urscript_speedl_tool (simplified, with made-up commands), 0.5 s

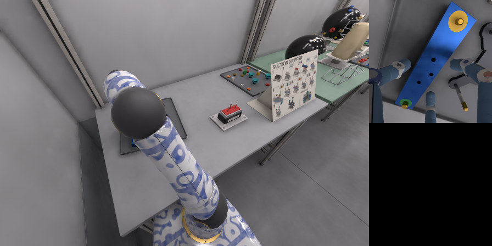R -241 513 462, 0 100 0, 97 0 25, 71, tips 0 -44 147, 37 22 146, -38 22 147. Base. Head -30 47. Camera 554, 0 73 68, 100 0 0

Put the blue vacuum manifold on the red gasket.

speedl(in_tool([0.000, 0.000, 0.030, 0.02, 0.00, 0.00]), a=5)
rq_move(126)
set_thumb([0.000, 0.000, 0.000])
set_index([0.000, 0.000, 0.000])
set_middle([0.000, 0.000, 0.000])
set_base([0.000, 0.000, 0.000])
set_head([0.00, 0.00])
